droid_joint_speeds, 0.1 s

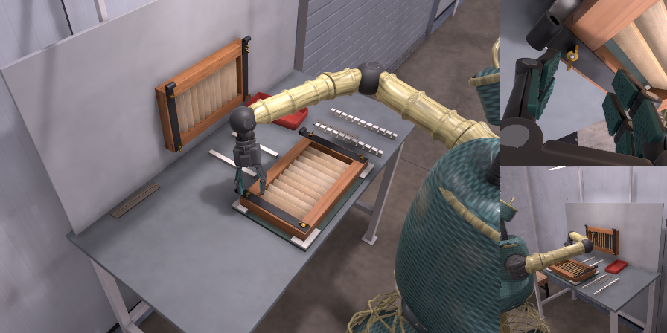R joints 95 8 87 88 -64 -83 -53, 632 244 95, -34 14 -93, -72 -67 16, 60. Torso joints 596. Base. Camera -108 895 1127, 55 -48 -69, -66 -75 0

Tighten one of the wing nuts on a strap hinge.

[-0.19, 0.02, 0.14, -0.15, 0.30, -0.11, -0.45, 0.46, 0.000, 0.000, 0.000, 0.00]
